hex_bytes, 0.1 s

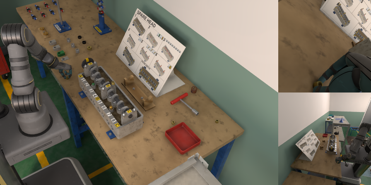R -372 1087 1175, 0 100 0, 98 0 18, 2, tips 13 28 105, 13 49 105, 5 37 55. Base. Camera 1101, 1 72 70, 100 -2 0

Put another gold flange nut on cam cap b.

8038017EF800800800FFF8008008008008008008008077F3800800800
